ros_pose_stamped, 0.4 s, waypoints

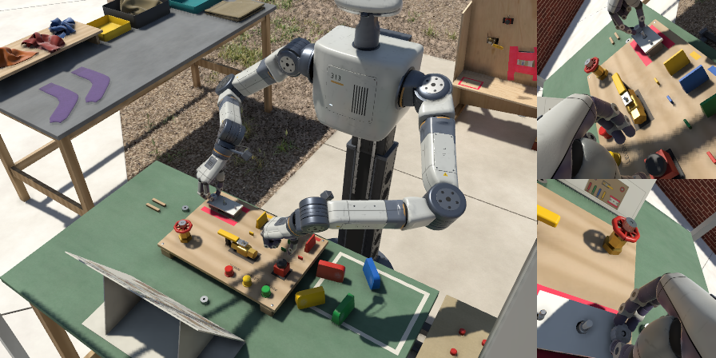R 436 -313 927, 1 1 -100, 96 -27 0, 14, tips 15 32 124, 24 60 125, 7 62 125, -10 42 56, -22 42 51. L 550 31 992, 0 -1 -100, 0 100 -1, 41, tips 15 -19 124, 24 -75 126, 7 -74 125, -10 -40 66, -22 -39 60. Base. Camera 1294 532 2013, -61 -44 -65, -57 82 -3
right_pose: {position: {x: 0.4356, y: -0.3128, z: 0.9269}, orientation: {x: -0.796, y: -0.606, z: -0.007, w: 0.002}}
right_gripper: {position: 0.0140}
right_thumb: {thumb_x: 0.0145, thumb_y: 0.0315, thumb_z: 0.1241}
right_index: {index_x: 0.0237, index_y: 0.0596, index_z: 0.1251}
right_middle: {middle_x: 0.0066, middle_y: 0.0616, middle_z: 0.1246}
right_ring: {ring_x: -0.0099, ring_y: 0.0425, ring_z: 0.0562}
right_little: {little_x: -0.0220, little_y: 0.0422, little_z: 0.0508}
left_pose: {position: {x: 0.5499, y: 0.0306, z: 0.9923}, orientation: {x: 0.000, y: 1.000, z: -0.004, w: 0.000}}
left_gripper: {position: 0.0407}
left_thumb: {thumb_x: 0.0152, thumb_y: -0.0188, thumb_z: 0.1245}
left_index: {index_x: 0.0236, index_y: -0.0746, index_z: 0.1255}
left_middle: {middle_x: 0.0065, middle_y: -0.0744, middle_z: 0.1254}
left_ring: {ring_x: -0.0101, ring_y: -0.0403, ring_z: 0.0658}
left_little: {little_x: -0.0216, little_y: -0.0387, little_z: 0.0599}
base: {forward: 0.0000, left: 0.0000, turn_left: 0.000}

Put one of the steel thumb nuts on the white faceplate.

right_pose: {position: {x: 0.4377, y: -0.3131, z: 0.9267}, orientation: {x: -0.953, y: -0.304, z: -0.004, w: 0.000}}
right_gripper: {position: 0.0000}
right_thumb: {thumb_x: 0.0174, thumb_y: 0.0416, thumb_z: 0.1211}
right_index: {index_x: 0.0225, index_y: 0.0541, index_z: 0.1234}
right_middle: {middle_x: 0.0064, middle_y: 0.0569, middle_z: 0.1229}
right_ring: {ring_x: -0.0100, ring_y: 0.0426, ring_z: 0.0561}
right_little: {little_x: -0.0217, little_y: 0.0423, little_z: 0.0508}
left_pose: {position: {x: 0.5506, y: 0.0301, z: 0.9917}, orientation: {x: 0.000, y: 1.000, z: -0.004, w: 0.000}}
left_gripper: {position: 0.0408}
left_thumb: {thumb_x: 0.0153, thumb_y: -0.0185, thumb_z: 0.1245}
left_index: {index_x: 0.0235, index_y: -0.0746, index_z: 0.1255}
left_middle: {middle_x: 0.0065, middle_y: -0.0745, middle_z: 0.1254}
left_ring: {ring_x: -0.0101, ring_y: -0.0404, ring_z: 0.0656}
left_little: {little_x: -0.0214, little_y: -0.0387, little_z: 0.0599}
base: {forward: 0.0000, left: -0.0001, turn_left: -0.001}
